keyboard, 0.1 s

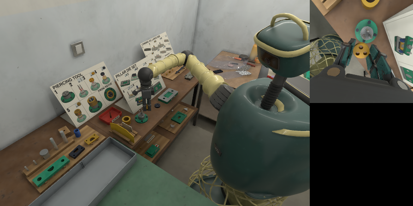R -49 747 885, 1 100 0, -12 1 99, 41. Base. Camera 866, 0 63 78, 100 0 0

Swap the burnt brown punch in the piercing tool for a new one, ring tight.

> a8 w1 x6
